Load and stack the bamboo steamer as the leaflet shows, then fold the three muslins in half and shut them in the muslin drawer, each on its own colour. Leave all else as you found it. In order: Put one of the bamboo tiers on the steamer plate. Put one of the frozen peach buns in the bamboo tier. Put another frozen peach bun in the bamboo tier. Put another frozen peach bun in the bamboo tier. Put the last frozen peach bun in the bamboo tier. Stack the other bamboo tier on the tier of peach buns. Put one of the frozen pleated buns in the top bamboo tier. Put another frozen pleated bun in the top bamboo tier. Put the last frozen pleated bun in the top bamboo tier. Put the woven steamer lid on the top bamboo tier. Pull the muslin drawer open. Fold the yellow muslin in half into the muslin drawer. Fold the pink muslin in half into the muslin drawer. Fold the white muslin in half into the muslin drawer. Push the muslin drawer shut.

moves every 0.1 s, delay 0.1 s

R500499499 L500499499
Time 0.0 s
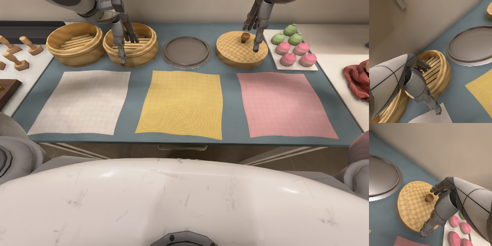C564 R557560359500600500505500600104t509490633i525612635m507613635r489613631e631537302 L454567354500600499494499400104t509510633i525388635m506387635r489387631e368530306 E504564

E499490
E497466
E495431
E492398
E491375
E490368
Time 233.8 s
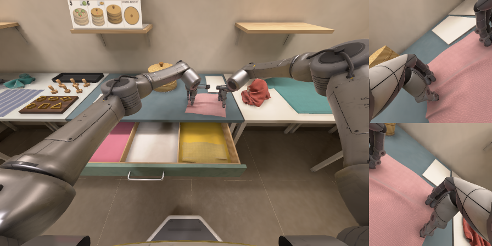C546 R562621419500600504501496600054t509491633i524561636m507561635r489562631e598531323 L514621421500600502499502400029t513484636i525439635m506439635r489438631e450556333 E500546

Lt499506498
Lt499506498
Lt499507499
Lt499504500
Lt500501501
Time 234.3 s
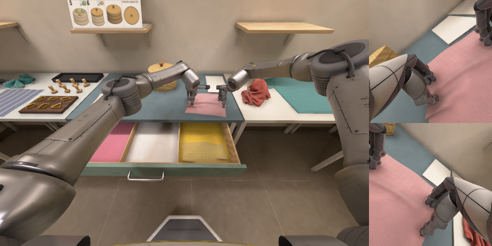C546 R562621419500600504501496600053t509492633i524561635m507561635r489562631e598531323 L514622421500600503499503400032t513487633i525439635m506439635r489438631e450556333 E500546

Lt500498502
Lt501493503
Lt502490502
hold
Rt502513501 Lt501495500
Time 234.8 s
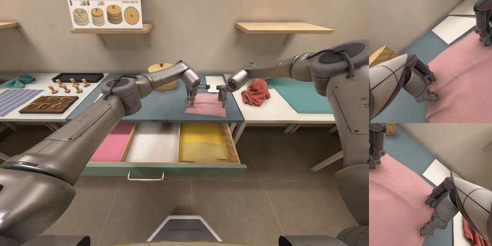C546 R562621419500600504501496600053t509492633i525561636m507562635r489562631e598531324 L514621421500600502499502400029t513483636i525439635m506439635r489438631e450556333 E500546

Rt504523502 Lt500500499
Rt504523501 Lt499504499
Rt503520500 Lt499507498
Rt503517500 Lt499509498
Lt499509498
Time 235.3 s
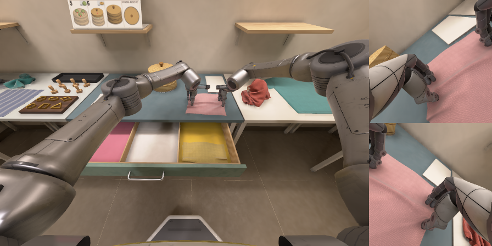C546 R562621418500600503501497600039t511506634i525562636m507562635r489562631e598531323 L514621421500600502499502400031t513486634i525439635m506439635r489438631e451556333 E500546

hold
Lt499504500
Lt500500502
Lt500497502
hold
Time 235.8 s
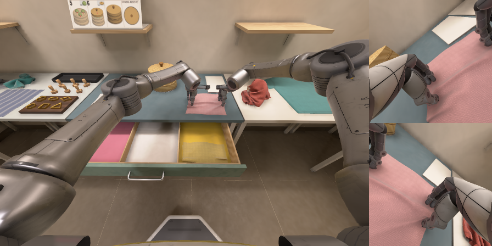C546 R562621418500600503501497600037t512508634i525562636m507562635r489562631e598531323 L514621421500600503499503400032t512487634i525439635m506439635r489438631e450556333 E500546

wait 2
Rt503520500
Rt502516502
Rt502516502
Rt503518500
Rt504522499
